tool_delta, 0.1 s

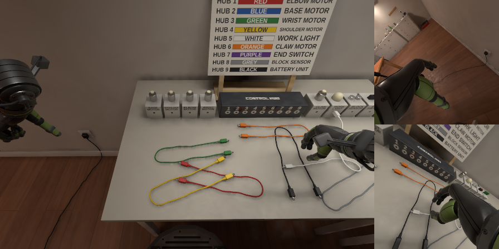R 367 466 262, -2 100 0, 18 0 98, 22, tips 15 28 124, 24 65 125, 6 66 125, -10 40 66, -21 39 59. L -426 403 286, 0 100 3, 100 0 -1, 96, tips 15 12 123, 23 -106 124, 6 -106 125, -10 -40 66, -21 -39 60. Base. Head 0 52. Camera 551, 0 79 62, 100 0 0

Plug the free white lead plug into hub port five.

R507490517501501479500t500500500i500500500m500500500r500500500l500500500 L500500500t500500500i500500500r500500500l500500500 B500500500
